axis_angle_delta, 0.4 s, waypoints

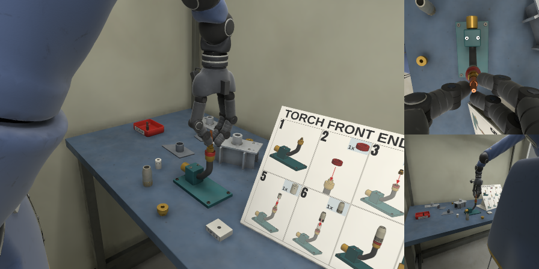R 586 44 180, -1 -1 -100, 100 2 -1, 2, tips 0 -12 177, 15 17 178, -15 8 178. Camera 177 -515 495, 51 76 -41, 83 -55 2

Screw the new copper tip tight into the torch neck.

position: -0.2 0.2 0.0; rotation: 0.00 -0.01 -1.00 20.5; gripper: 0.0; thumb: 0.0 0.6 -0.3; index: 0.0 -0.8 -0.2; middle: 0.0 -0.1 -0.2
